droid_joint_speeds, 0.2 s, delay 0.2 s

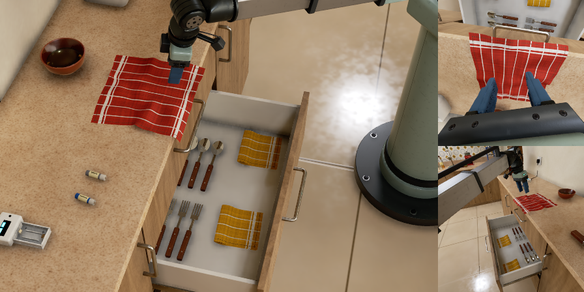R joints 5 101 188 188 -12 -93 21, 932 -124 541, 11 -22 -97, 47 87 -15, 55. Camera 1451 991 1770, -31 -54 -78, -86 51 -1

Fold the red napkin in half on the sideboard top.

[-0.12, -0.07, -0.062, -0.062, -0.31, 0.35, -0.35, 0.68]
